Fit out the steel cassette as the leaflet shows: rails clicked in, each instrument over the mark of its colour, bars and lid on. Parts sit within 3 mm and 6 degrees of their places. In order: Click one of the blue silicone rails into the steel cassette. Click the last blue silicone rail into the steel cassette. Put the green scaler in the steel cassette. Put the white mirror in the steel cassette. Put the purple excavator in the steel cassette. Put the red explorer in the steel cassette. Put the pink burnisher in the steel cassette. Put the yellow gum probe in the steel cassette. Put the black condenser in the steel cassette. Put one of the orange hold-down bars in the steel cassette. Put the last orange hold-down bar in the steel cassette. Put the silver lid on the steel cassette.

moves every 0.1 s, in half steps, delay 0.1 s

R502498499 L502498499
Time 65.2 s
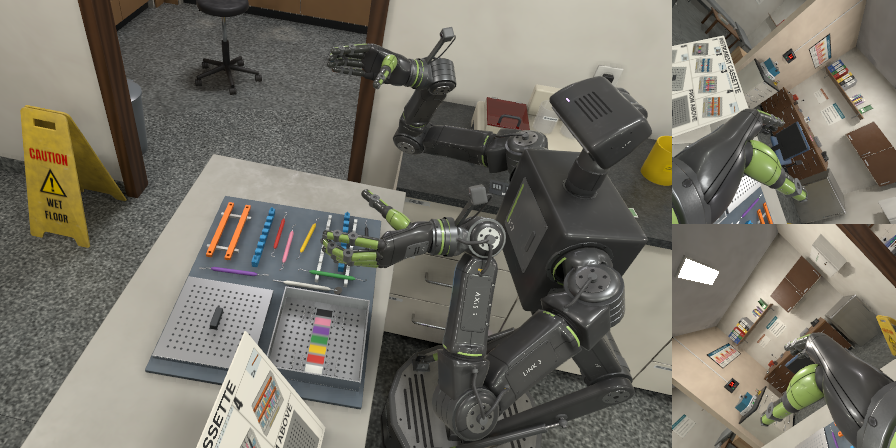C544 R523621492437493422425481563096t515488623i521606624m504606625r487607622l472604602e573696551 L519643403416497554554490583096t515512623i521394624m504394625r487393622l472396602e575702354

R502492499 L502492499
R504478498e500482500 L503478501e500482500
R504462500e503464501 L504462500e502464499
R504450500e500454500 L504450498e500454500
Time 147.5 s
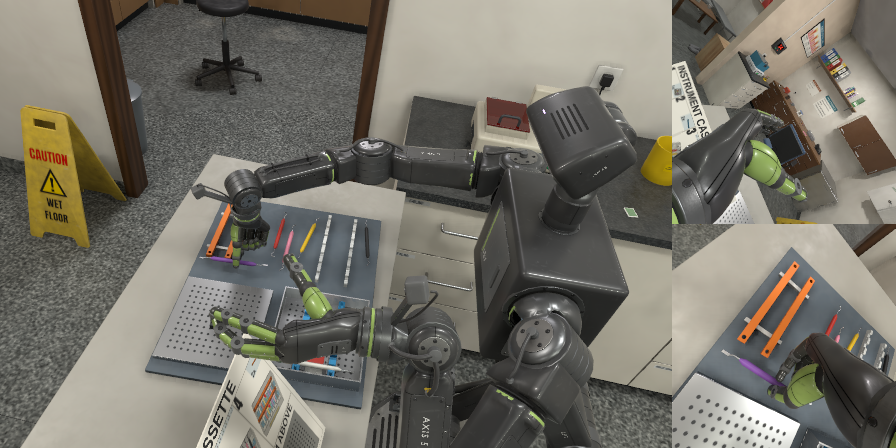C544 R465728453493589455513546588001t519522626i519540616m506535572r491533568l481534562e537670481 L487627350426497568568489573096t515512623i521394624m504394625r487393622l472396602e549692300

R503480501500488500500
R502464499502474499500
R509460492506464499500e499476503
R518466481509456500500e499476507
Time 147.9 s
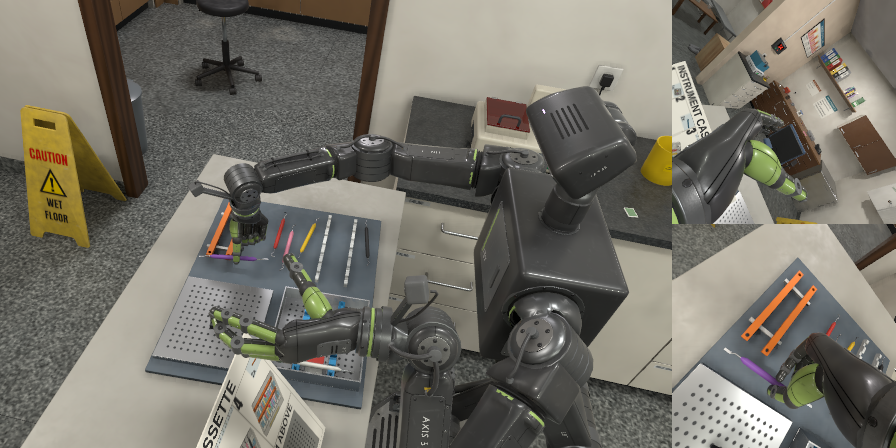C544 R466722452500590457498543590001t520522626i519540616m506535572r491533568l481534562e537667482 L487627350426497568568489573096t515512623i521394624m504394625r487393622l472396602e549692300

R525474476509452500500e500484511
R527484473506450499500e504488514
R526490474507452501500e502496510
R526492474508452503500e502496510
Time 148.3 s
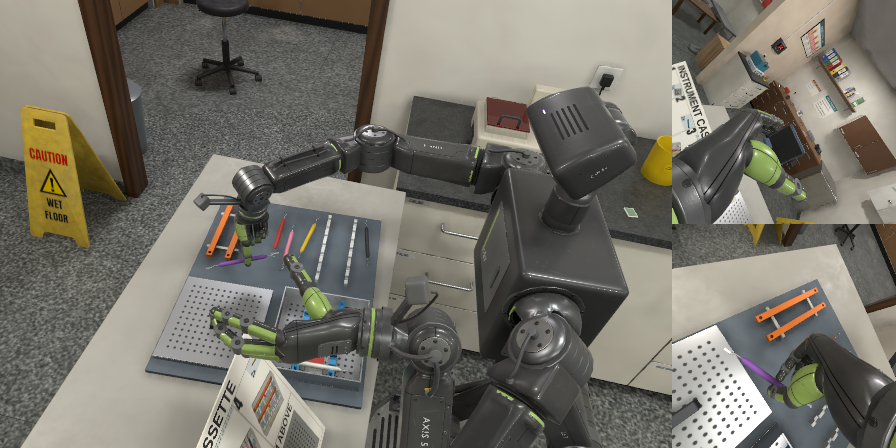C544 R471719447514593465465537586001t520522626i519540616m506535572r491533568l481534562e538664486 L487627350426497568568489573096t515512623i521394624m504394625r487393622l472396602e549692300

R527496473508450503500
R526498475508452503500
R526496475506452504500
R525496476506452504500
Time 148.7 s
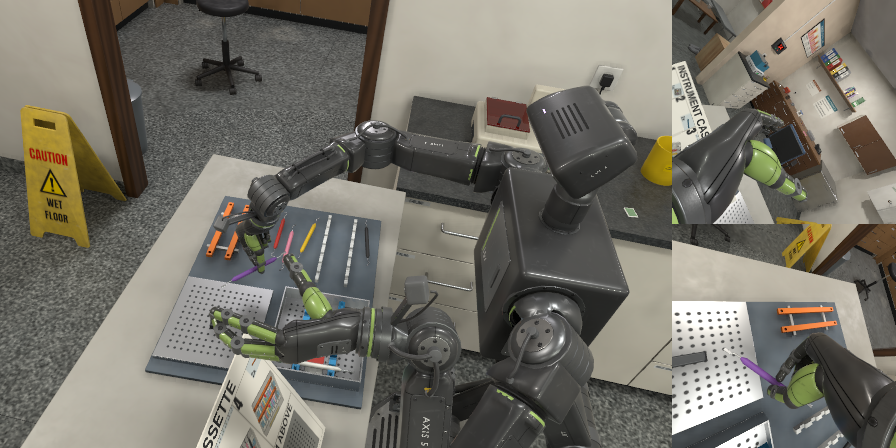C544 R477718441522595478435531569001t520522626i519540616m506535572r491533568l481534562e539664489 L487627350426497568568489573096t515512623i521394624m504394625r487393622l472396602e549692300

R525498476504452505500
R525498476505452507500
R525498478505452507500e504490514
R525496478503450507500
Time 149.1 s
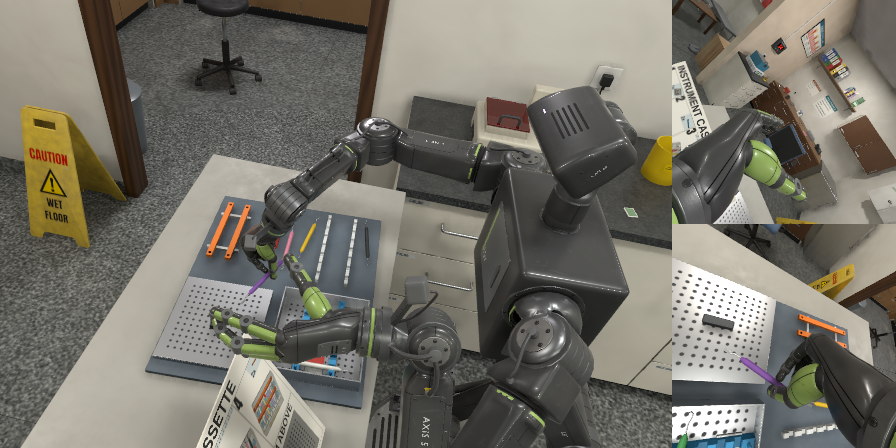C544 R482718436524597492413525542001t520522626i519540616m506535572r491533568l481534562e540663492 L487627350426497568568490573096t515512623i521394624m504394625r487393622l472396602e548692300

R526496475503450507500
R525496476501452508500
R525498478501452508500
R526498480501452508500
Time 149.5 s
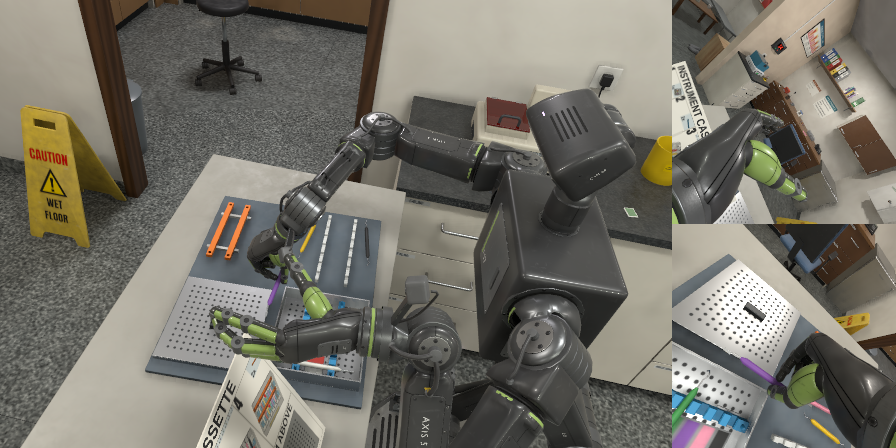C544 R487718431519598502402519507001t520522626i519540616m506535572r491533568l481534562e541663496 L487627350426497568568489573096t515512623i521394624m504394625r487393622l472396602e548692300

R526498480500452509500
R527498477499452507500e511502519
R527498477497452508500e511500519
R527498477498452510500e511502519
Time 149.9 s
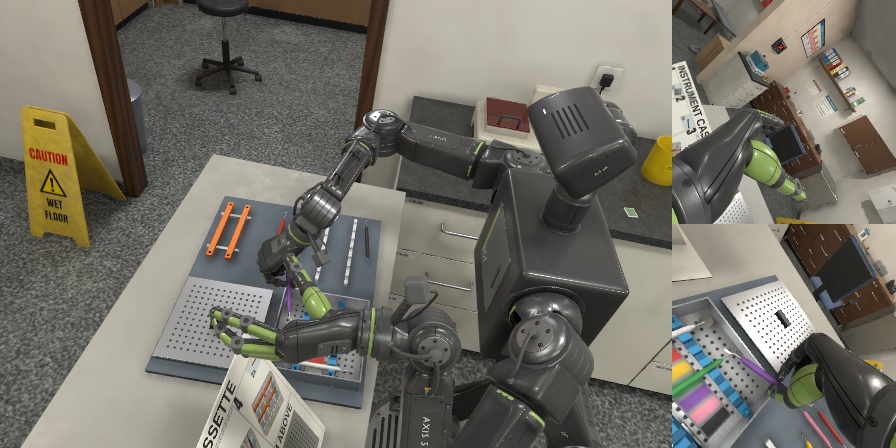C544 R492718426511599507405512471001t520522626i519540616m506535572r491533568l481534562e544663500 L487626350426497568568489573096t515512623i521394624m504394625r487393622l472396602e549692300

R529502481497452508500e510508518
R527496477495452509500
R528498479494452507500
R530500478494452507500
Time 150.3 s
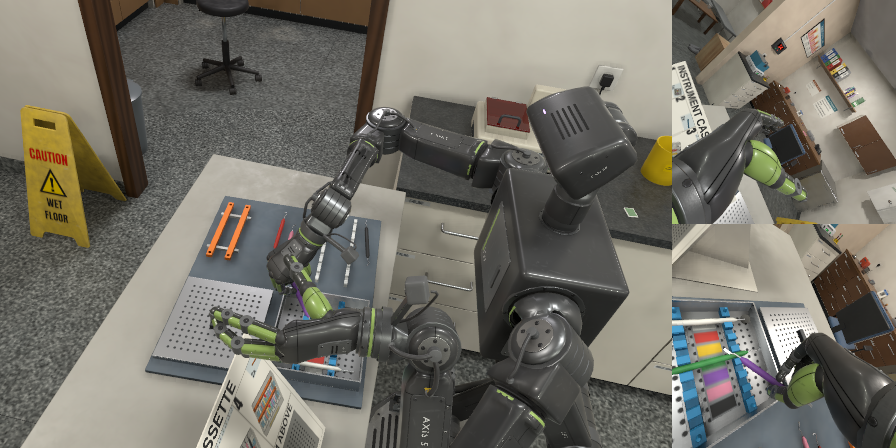C544 R497718421502600508422506438001t520522626i519540616m506535572r491533568l481534562e546664504 L487627350426497568568489573096t515512623i521394624m504394625r487393622l472396602e549692300

R529500476494452507500
R531500476494452507500
R533504475493452505500
R533508475491452504500
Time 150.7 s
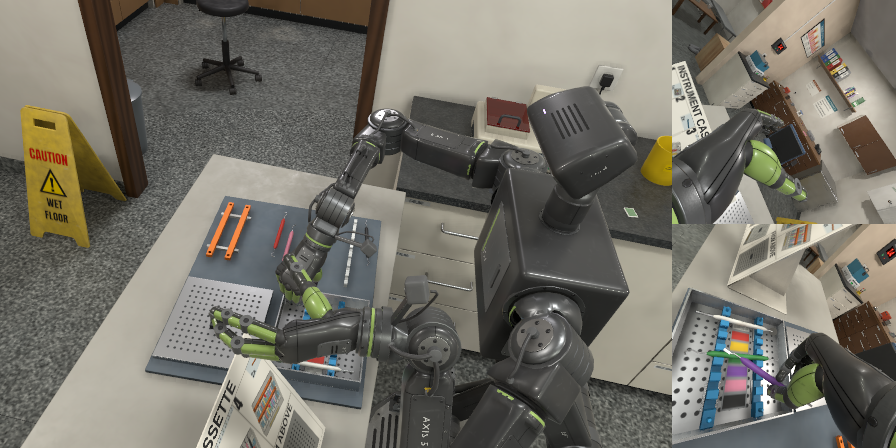C544 R504719416495600503449500414001t520522626i519540616m506535572r491533568l481534562e547667506 L487627350426497568568489573096t515512623i521394624m504394625r487393622l472396602e549692300

R532512473491452504500e502516499
R531516476493456503500e496514491
R526518480494470502500
R519518488
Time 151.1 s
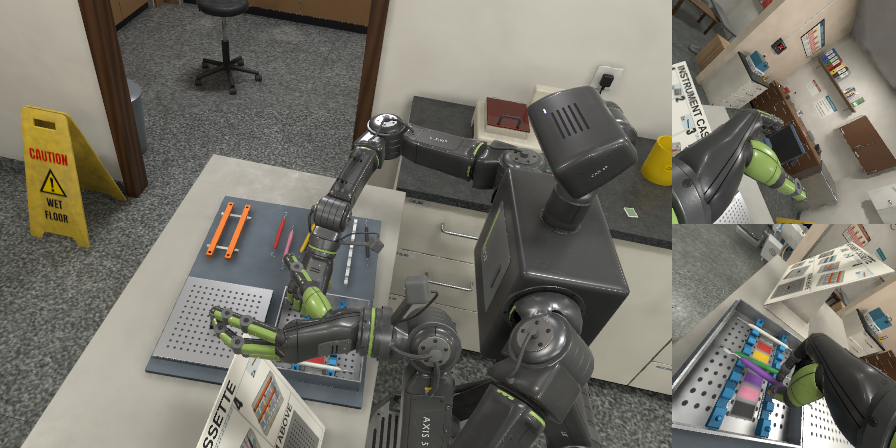C544 R509723410492600496477494403001t520522626i519540616m506535572r491533568l481534562e547671505 L487627350426497568568489573096t515512623i521394624m504394625r487393622l472396602e549692300

R510508493500496500500
hold
hold
hold
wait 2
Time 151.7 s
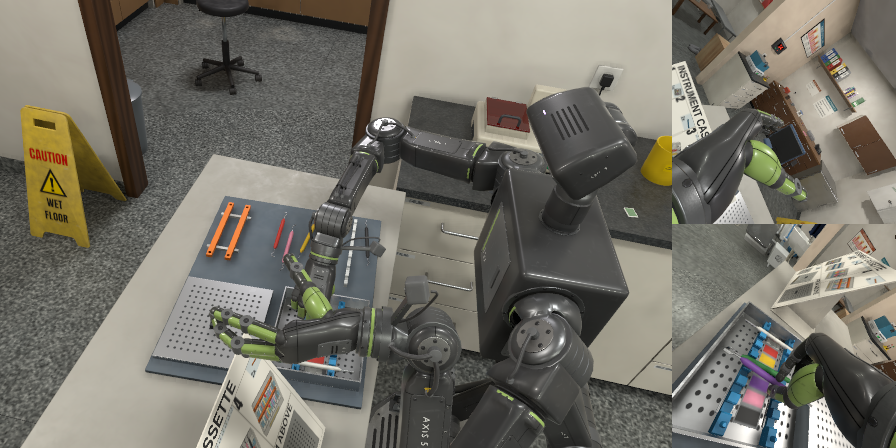C544 R510724409493600496479494402001t520522626i519540616m506535572r491533568l481534562e547671504 L487627350426497568568489573096t515512623i521394624m504394625r487393622l472396602e549692300

R502498504
hold
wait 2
R500500500499490494500
R499504498498480486500
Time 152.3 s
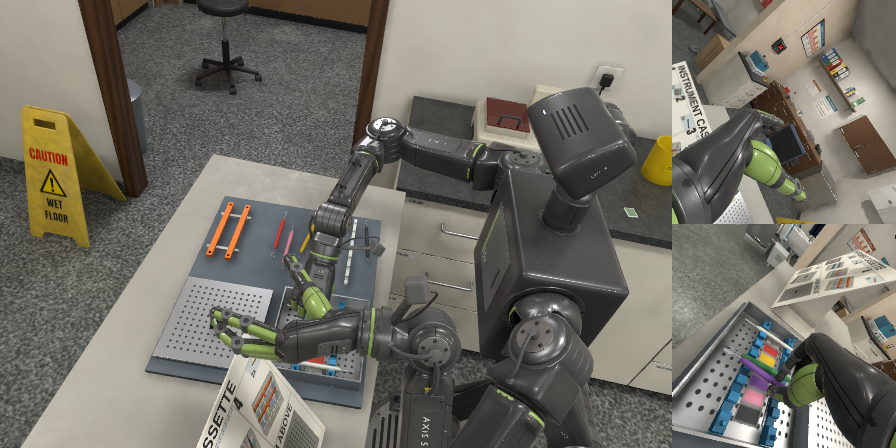C544 R510724409493600496480494402001t520522626i519540616m506535572r491533568l481534562e547672504 L487627350426497568568489573096t515512623i521394624m504394625r487393622l472396602e549692300

R498504496497474482500
R498502496497476484500
R502508499498484490500
R503512501
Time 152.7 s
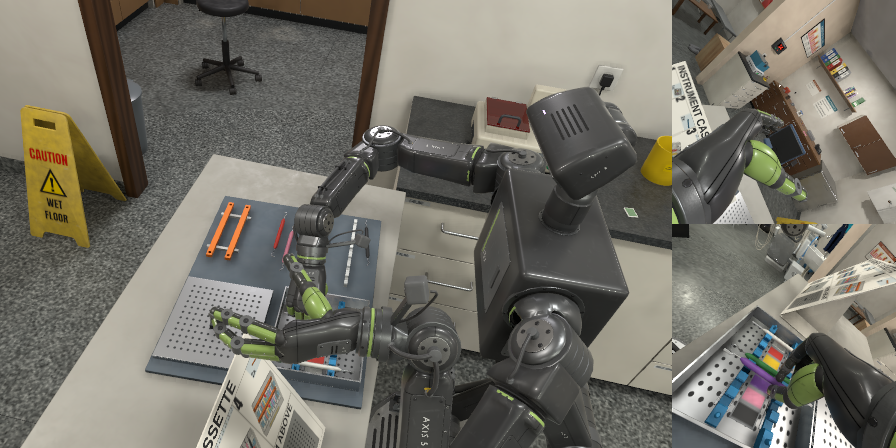C544 R510726408506600494496494400001t520522626i519540615m506535572r491533568l481534562e545676499 L487627350426497568568489573096t515512623i521394624m504394625r487393622l472396602e549692300

R503508503
hold
hold
hold
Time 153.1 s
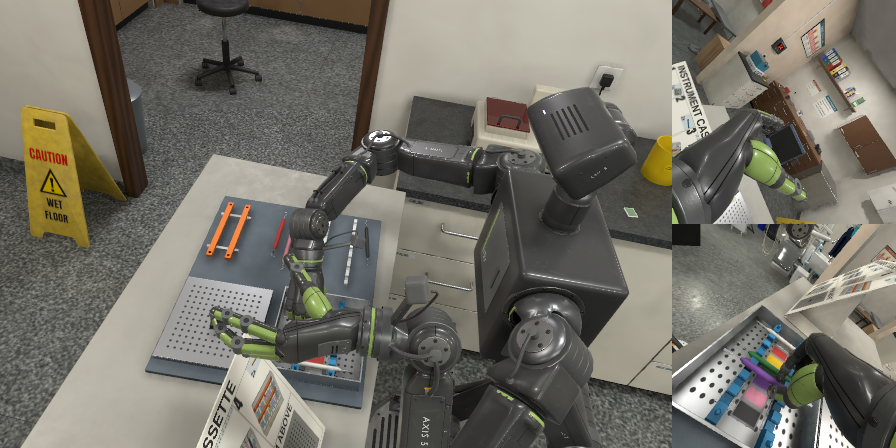C544 R510728408507600494497494400001t520522626i519540615m506535572r491533568l481534562e545677499 L487627350426497568568489573096t515512623i521394624m504394625r487393622l472396602e548692300

R500506500
R500514500502500499500
R503514501
R503510501500498500500
R503506503
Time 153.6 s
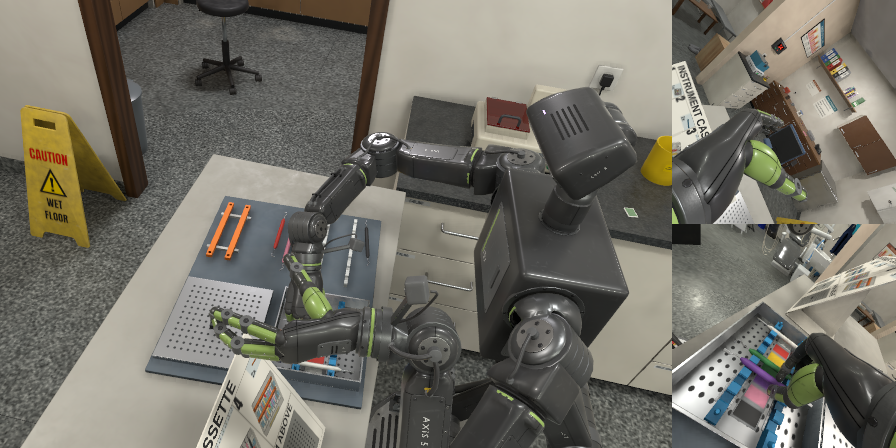C544 R510730408507600495498495400001t520522626i519540615m506535572r491533568l481534562e545678498 L487627350426497568568489573096t515512623i521394624m504394625r487393622l472396602e549692300

hold
hold
hold
Rt500491500i500498499
Rt501490500i500497498
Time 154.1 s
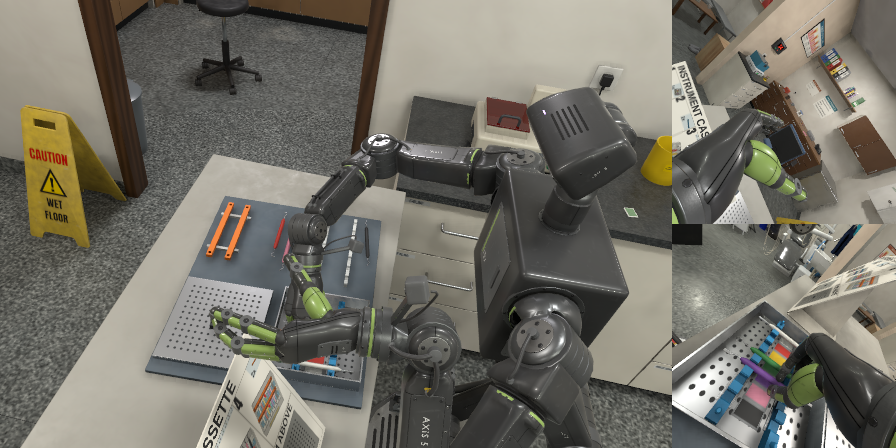C544 R510731408507600495498495400001t520522626i519540616m506535572r491533568l481534562e545679498 L487627350426497568568489573096t515512623i521394624m504394625r487393622l472396602e549692300

Rt502490500
Rt500493499
Rt499498500i499497499
hold
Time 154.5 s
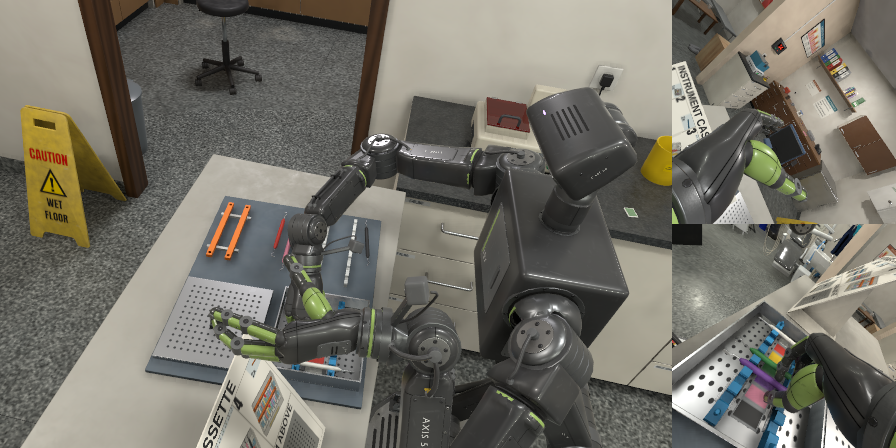C544 R510731408507600495498495400013t521510625i521540616m506535572r491533568l481534562e545679498 L487627350426497568568489573096t515512623i521394624m504394625r487393622l472396602e548692300

Ri498497498
Ri498496497
Ri498497498
Rt500501500
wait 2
R502498504
R501496502i499498499
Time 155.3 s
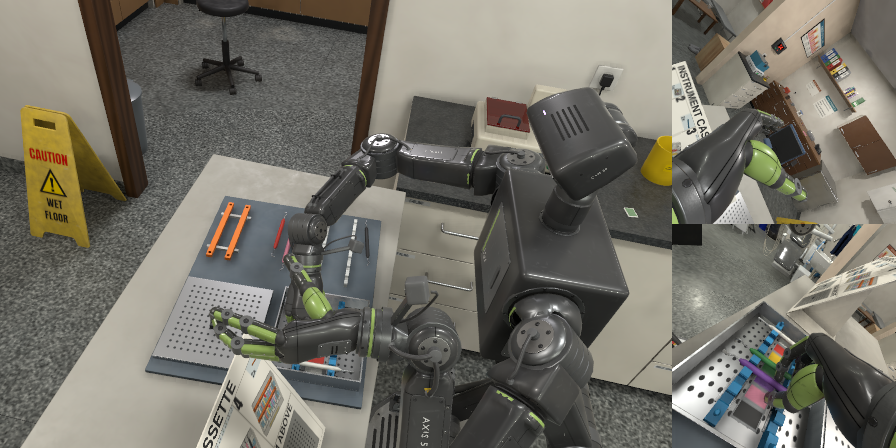C544 R510731408507600495498495400011t520511626i521540616m506535572r491533568l481534562e545678498 L487627350426497568568489573096t515512623i521394624m504394625r487393622l472396602e548692300

R503484501
R503468503500502500500
R501450506501506502500t499501500e498466510
R496440517504514505500t499502500e502454521
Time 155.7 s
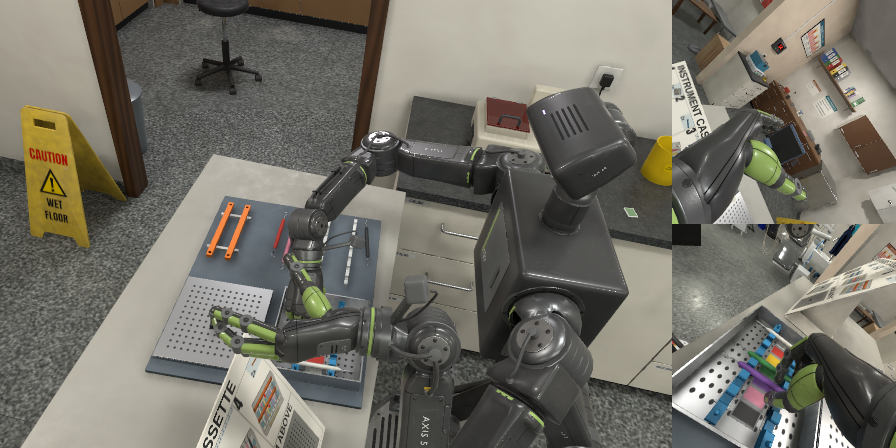C544 R510726408507600495497495400010t520512626i520538615m506535572r491533568l481534562e545677498 L487627350426497568568489573096t515512623i521394624m504394625r487393622l472396602e548692300

R489450544508528508500e515454539
R478468570511542510500e524450551
R476480580516548511500e529452551
R477488578517550508500
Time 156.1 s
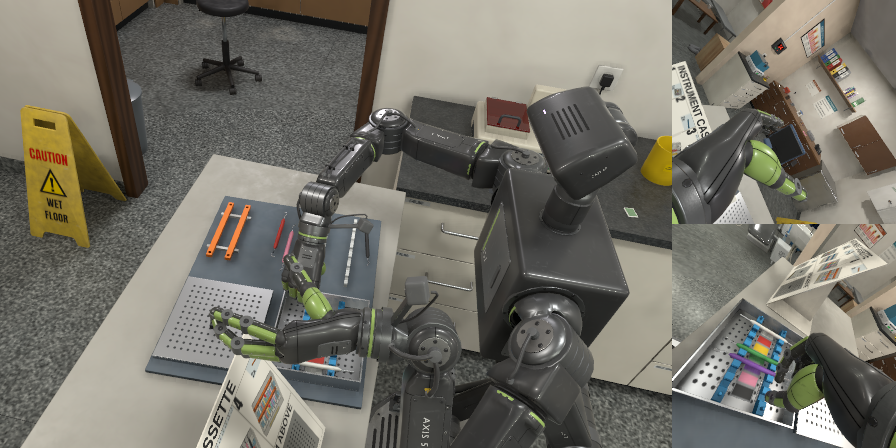C544 R505717421500600503468502405009t519513626i520538615m506535572r491533568l481534562e549664509 L487627350426497568568490573096t515512623i521394624m504394625r487393622l472396602e549692300

R476496571518550507500t499500500
R477498569518550507500
R479498566519550505500
R478498564519550503500
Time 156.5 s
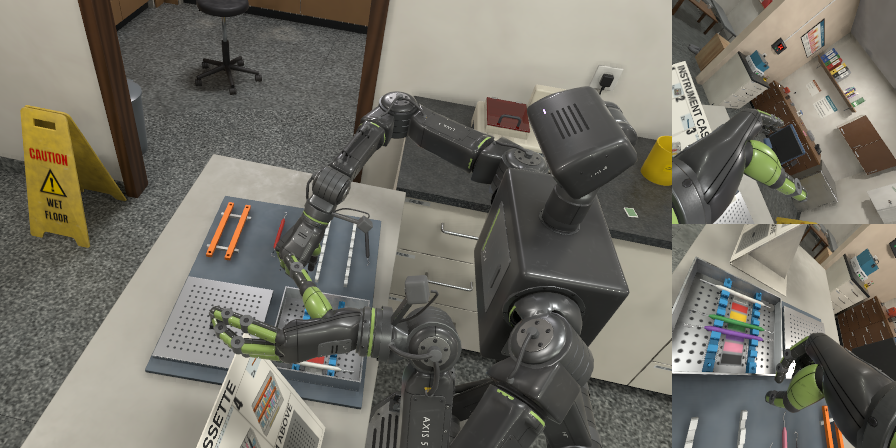C544 R500717437499599516435512425008t518513626i520538615m506535572r491533568l481534562e553658514 L487627350426497568568489573096t515512623i521394624m504394625r487393622l472396602e549692300

R478498564520550500500
R478498564521550498500
R478500564520548496500e489482485
R476500565520550496500e488478483
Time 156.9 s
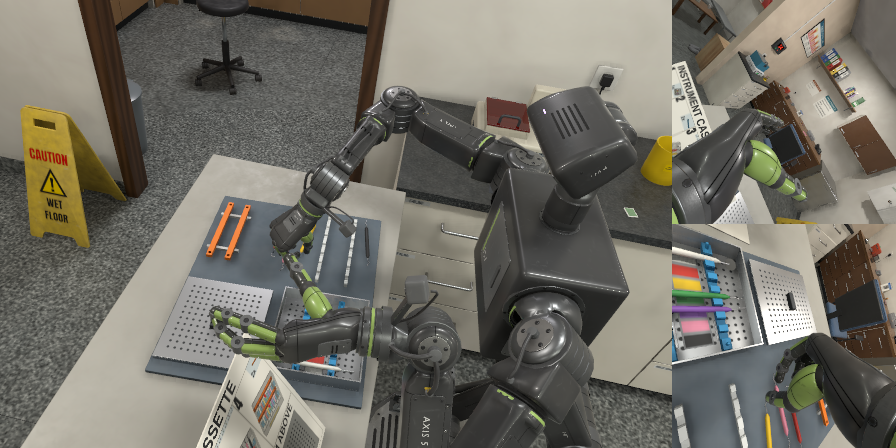C544 R494717452509595529413521456008t518513626i520538615m506535572r491533568l481534562e552655513 L487627350426497568568489573096t515512623i521394624m504394625r487393622l472396602e549692300

R474498566519550494500
R475498568518548492500
R475500572518548490500
R474504575516550491500
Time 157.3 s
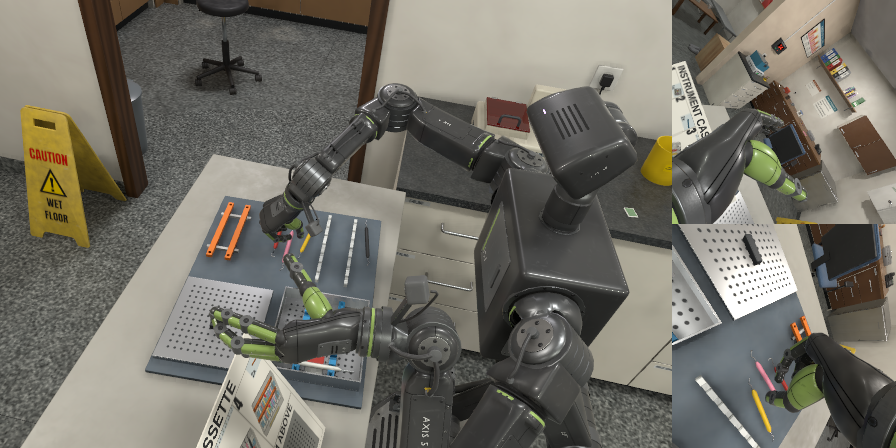C544 R489717467527590535405530495008t518513626i520538615m506535572r491533568l481534562e549652509 L487627350426497568568489573096t515512623i521394624m504394625r487393622l472396602e549692300

R473510577515548489500
R474514577512544488500
R480520563509534490500
R484526548508524492500
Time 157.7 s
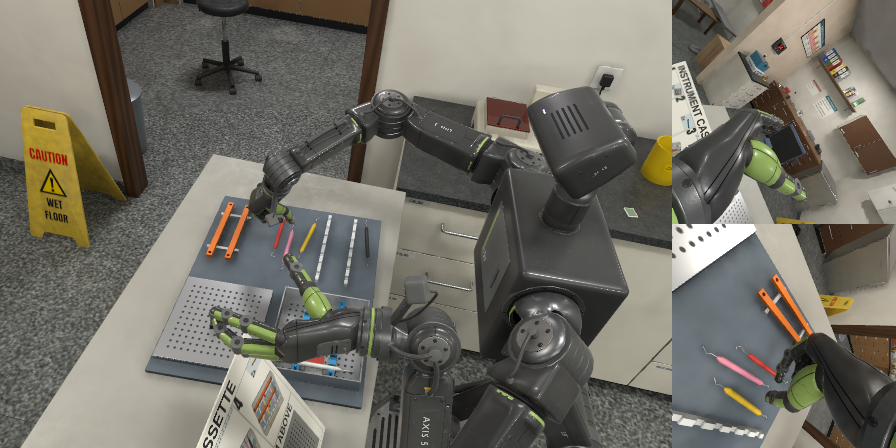C544 R483720482545584531412537529008t518513626i520538615m506535572r491533568l481534562e546655504 L487627350426497568567489573096t515512623i521394624m504394625r487393622l472396602e549692300

R490524533505514496500
R496520517
R500510509
hold
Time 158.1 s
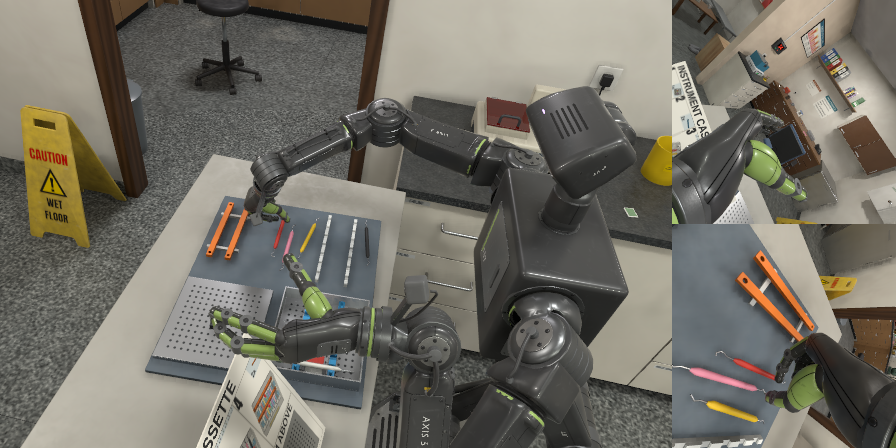C544 R482724487549582529415539535008t518513626i520538615m506535572r491533568l481534562e545658502 L487627350426497568568489573096t515512623i521394624m504394625r487393622l472396602e549692300

hold
hold
R503500501
hold
R504500500
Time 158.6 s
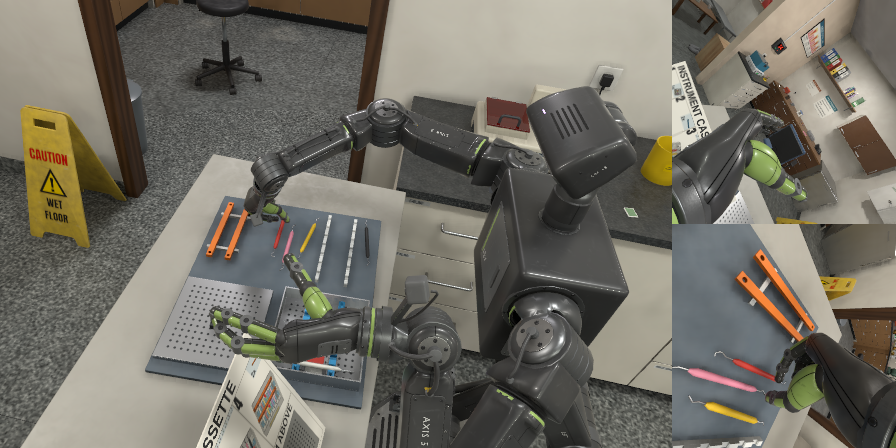C544 R482725487549582530414538535008t518513626i520538615m506535572r491533568l481534562e545658502 L487627350426497568568489573096t515512623i521394624m504394625r487393622l472396602e549692300

hold
hold
hold
R502512499e494504492
R502528499500502500500e493510490
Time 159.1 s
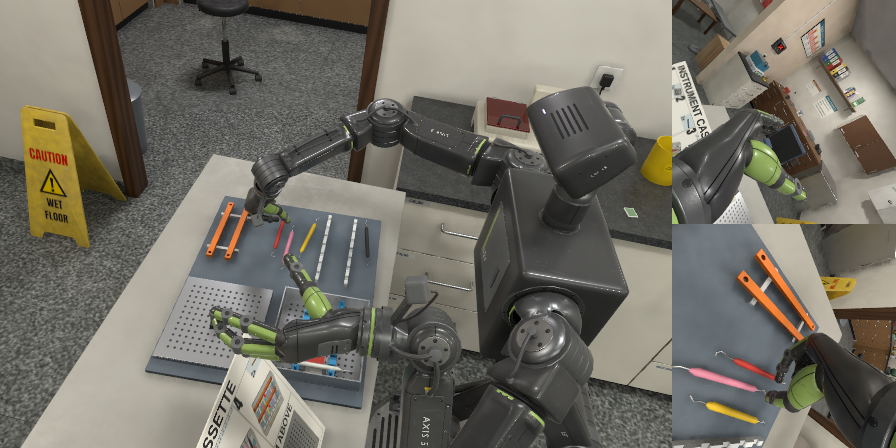C544 R482725487549582530414538535008t518513626i520538615m506535572r491533568l481534562e545659502 L487627350426497568568489573096t515512623i521394624m504394625r487393622l472396602e549692300

R502538499
R500540500
R500534500
R503522501
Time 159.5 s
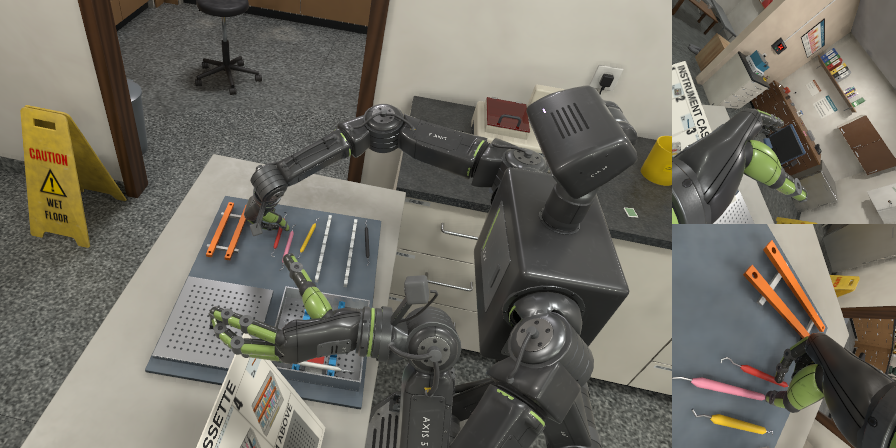C544 R481734486549582529415539535008t518513626i520538615m506535572r491533568l481534562e544663500 L487627350426497568568489573096t515512623i521394624m504394625r487393622l472396602e549692300

R503510501
Ri501502501
hold
hold
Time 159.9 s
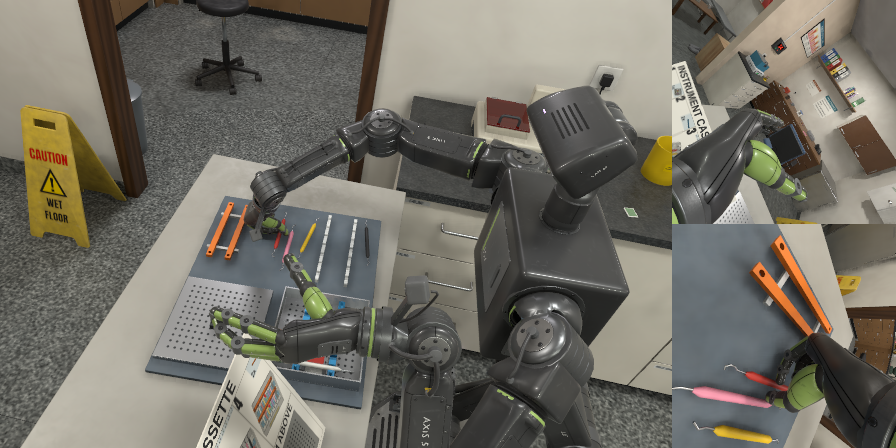C544 R481735486549582529415538535007t518513626i519535613m506535572r491533568l481534562e543664500 L487627350426497568568489573096t515512623i521394624m504394625r487393622l472396602e549692300

hold
hold
hold
hold
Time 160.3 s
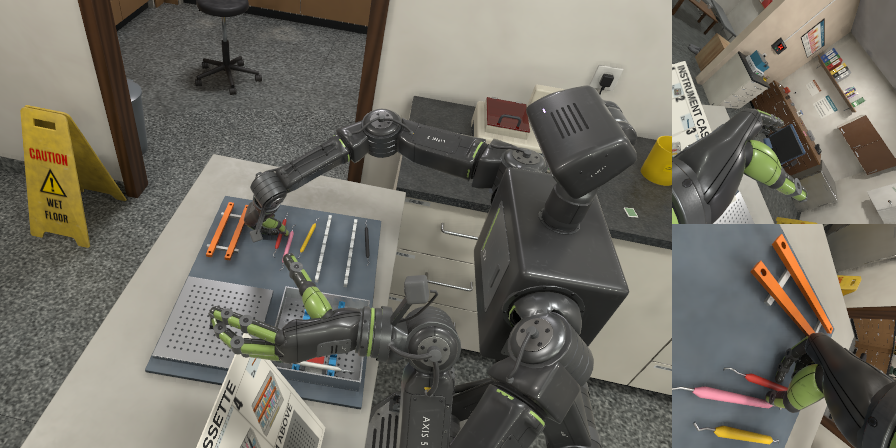C544 R481736486549582529415538535009t518513626i520539615m506535572r491533568l481534562e544664500 L487627350426497568568489573096t515512623i521394624m504394625r487393622l472396602e549692300

hold
hold
hold
Ri500501501
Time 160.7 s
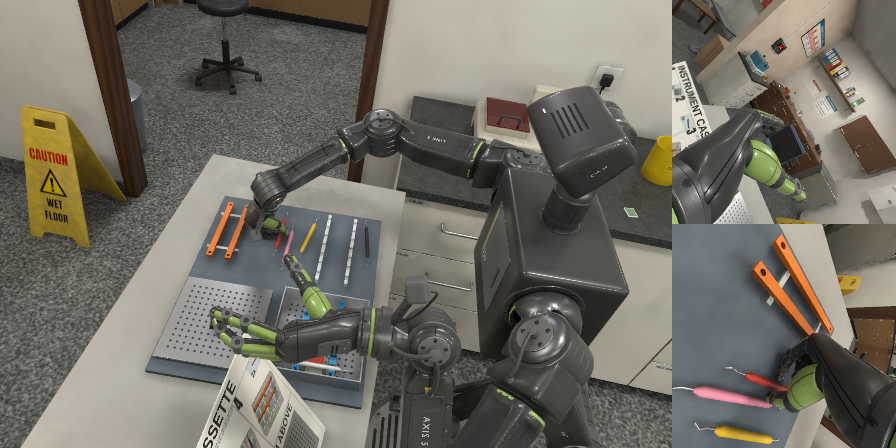C544 R481736486549582529415538535009t518513626i520539615m506535572r491533568l481534562e544664500 L487627350426497568568489573096t515512623i521394624m504394625r487393622l472396602e549692300

Ri501504503
hold
Ri500504502
Ri501504502
Ri500505503
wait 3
Rt500511499
Rt499510499i500502500
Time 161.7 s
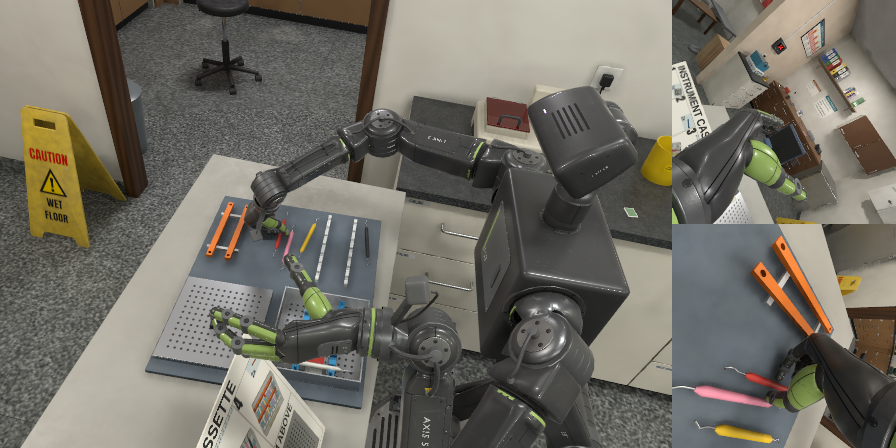C544 R481735486549582529415538535010t518514626i520541617m506535572r491533568l481534562e544664500 L487627350426497568568489573096t515512623i521394624m504394625r487393622l472396602e549692300

Rt499509500
Rt499507500
Rt498506500i500502500
Rt499508499
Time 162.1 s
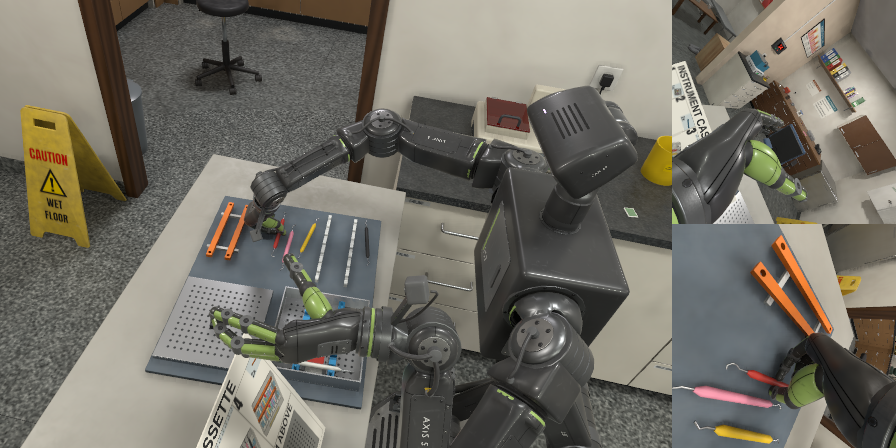C544 R482736486549582529415538535001t517523626i520542616m506535572r491533568l481534562e544664500 L487627350426497568568489573096t515512623i521394624m504394625r487393622l472396602e549692300

Rt500508499
Rt502507499i500500501
Ri500498499
Rt502506499i500498499
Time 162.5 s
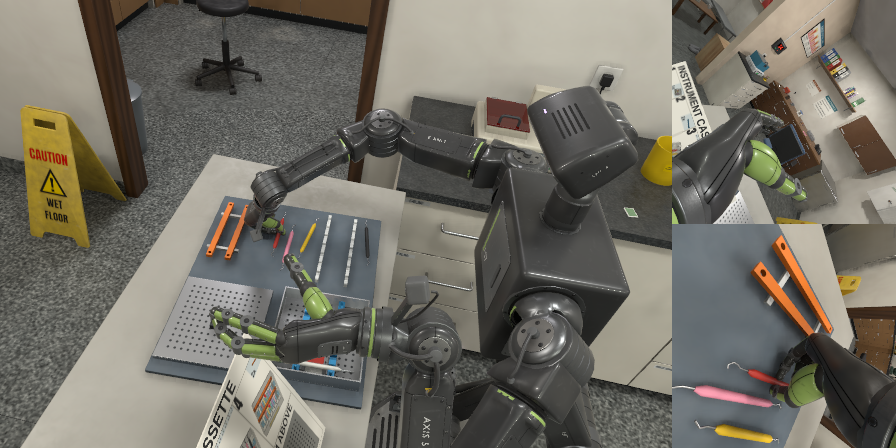C544 R482735486549582529415538535000t517524626i520542616m506535572r491533568l481534562e544664500 L487627350426497568568489573096t515512623i521394624m504394625r487393622l472396602e549692300

Rt502506499
Ri500498499
R503498503
R503492503
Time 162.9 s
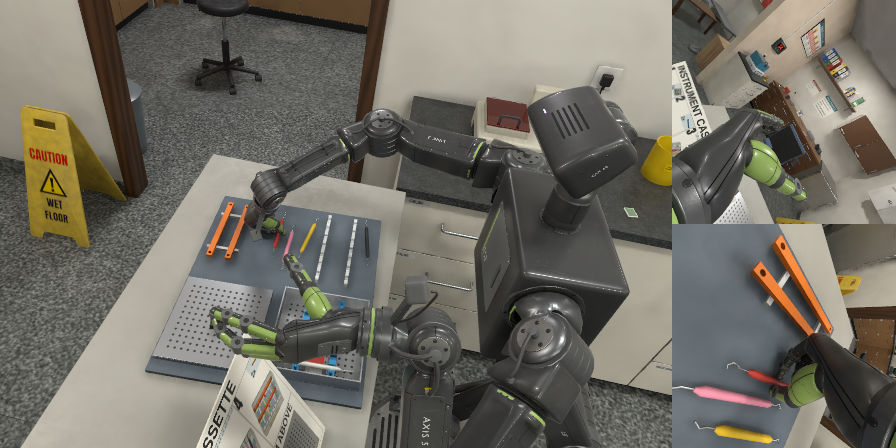C544 R482735486549582529415538535000t517524626i520542616m506535572r491533568l481534562e544664500 L487627350426497568568489573096t515512623i521394624m504394625r487393622l472396602e549692300

R503482501
R503468501t502506499i500498499
R503458501
R503462501
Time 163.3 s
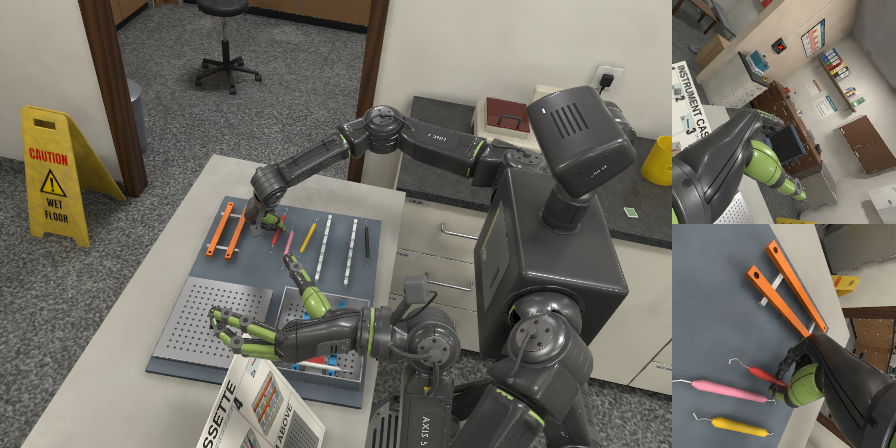C544 R482731486549582529415538535000t518524625i520543616m506535572r491533568l481534562e544662501 L487627350426497568568489573096t515512623i521394624m504394625r487393622l472396602e549692300

R503476501
R501488502
hold
hold
